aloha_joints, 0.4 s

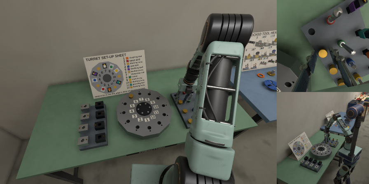R joints 11 48 -5 97 7 35 -20, 532 -134 31, 0 0 -100, 0 -100 0, 43. Torso joints 440. Base. Camera -2 137 724, 65 2 -76, 3 -100 0
[0.196, 0.846, -0.088, 1.690, 0.115, 0.614, -0.351, 0.31, 0.440, 0.000, 0.000, 0.000]

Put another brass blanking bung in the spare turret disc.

[0.197, 0.852, -0.087, 1.689, 0.116, 0.606, -0.351, 0.12, 0.440, 0.000, 0.000, 0.000]
